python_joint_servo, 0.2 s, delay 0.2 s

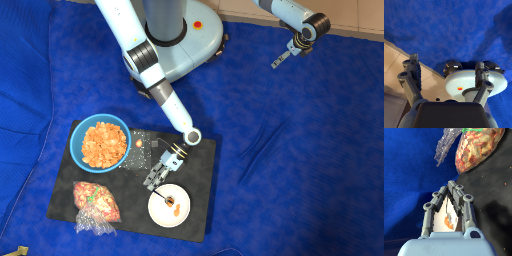R joints 40 0 42 -85 -73 -14, 579 -459 110, 23 -95 -20, -65 1 -76, 3. L joints 32 0 94 0 -116 0, 488 241 143, -15 0 -99, 0 -100 0, 104. Torso joints 116. Camera 752 -404 1147, -24 18 -96, 59 80 0
right.servo_j([0.701, 0.000, 0.725, -1.491, -1.269, -0.247])
right.gripper.move(0.003)
left.servo_j([0.557, -0.001, 1.632, -0.002, -2.017, 0.001])
left.gripper.move(0.104)
torso.move(0.116)

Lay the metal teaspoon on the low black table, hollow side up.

right.servo_j([0.689, -0.001, 0.760, -1.490, -1.274, -0.268])
right.gripper.move(0.000)
